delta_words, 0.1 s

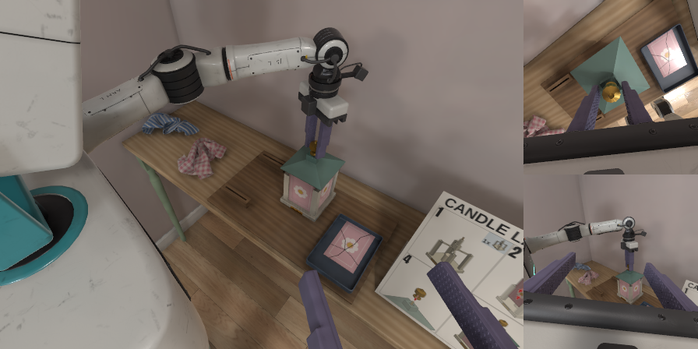R 100 253 95, -17 7 98, 96 23 15, 128. L 124 491 543, 0 100 0, 43 0 -91, 41. Base. Camera 1519, -3 74 68, 100 4 0

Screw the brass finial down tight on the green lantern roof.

L right 0 ccw 27 B500500500
